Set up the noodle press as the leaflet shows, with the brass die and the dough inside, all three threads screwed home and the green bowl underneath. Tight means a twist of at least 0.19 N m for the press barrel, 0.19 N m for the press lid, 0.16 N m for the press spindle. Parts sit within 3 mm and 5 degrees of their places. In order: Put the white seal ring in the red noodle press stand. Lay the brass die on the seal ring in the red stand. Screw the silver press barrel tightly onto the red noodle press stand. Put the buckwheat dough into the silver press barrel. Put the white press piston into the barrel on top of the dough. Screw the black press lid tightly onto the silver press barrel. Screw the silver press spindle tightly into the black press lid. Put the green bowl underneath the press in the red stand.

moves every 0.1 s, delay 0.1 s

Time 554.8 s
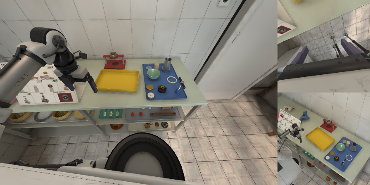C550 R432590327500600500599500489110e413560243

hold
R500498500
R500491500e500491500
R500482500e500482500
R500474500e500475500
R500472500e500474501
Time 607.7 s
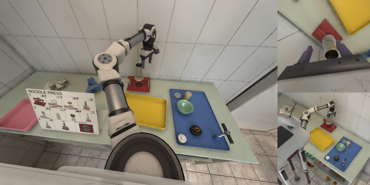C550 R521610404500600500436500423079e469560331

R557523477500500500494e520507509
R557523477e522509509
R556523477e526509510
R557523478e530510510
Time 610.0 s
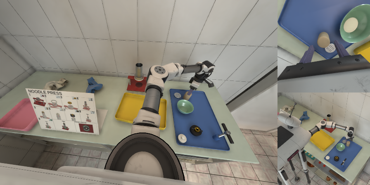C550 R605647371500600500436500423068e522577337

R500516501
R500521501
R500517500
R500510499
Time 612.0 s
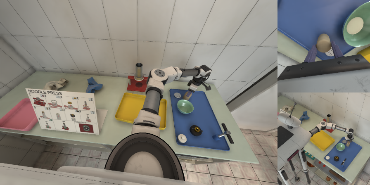C550 R605654371500600500436500423048e522582337

R500475501
R501468500
R501469499
R500480500
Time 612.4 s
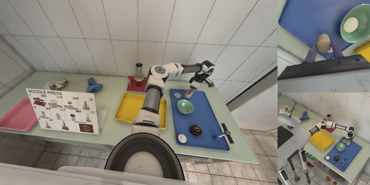C550 R605644371500600500436500423048e522576337

hold
hold
hold
hold
R492495503
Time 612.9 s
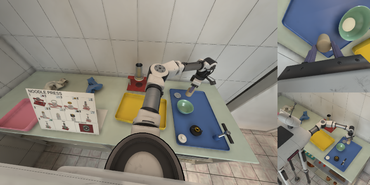C550 R605642372500600500436500423048e522575337

R481489506
R467481512e472486505
R457476516e463483504
R450471520e457482502
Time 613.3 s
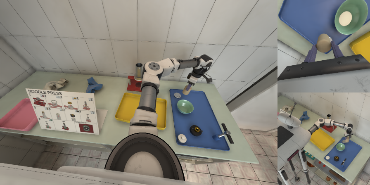C550 R593636376500600500436500423048e511571338

R446469521e456484500
R444468522e459482498
R444469522e461484496
R444469521e463485494
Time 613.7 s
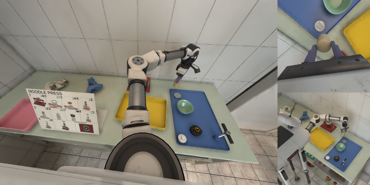C550 R571623384500600500436500423048e494564338

R444469522e466486493
R443468522e467487491
R444467522e472485491
R444467521e474487490
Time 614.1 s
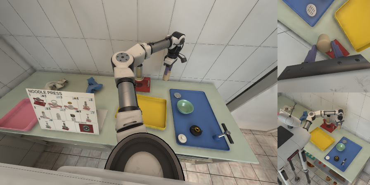C550 R549610393500600500436500423048e480559334

R445468521e479487491
R445469521e482488491
R445468522e487487492
R444468522e491488493
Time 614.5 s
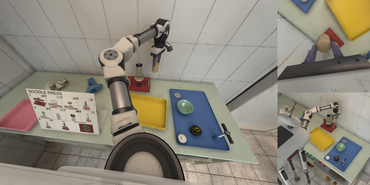C550 R526598402500600500436500423048e473554331

R444470522e495490495
R447478520e498494498
R453487518e500498499
R469504512e497504500
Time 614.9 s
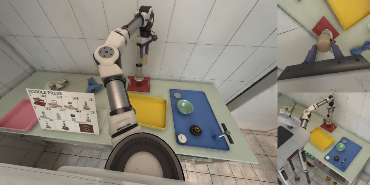C550 R505588410500600500436500423048e471551329

R485516506e494507500
R496516501
R499507500
hold
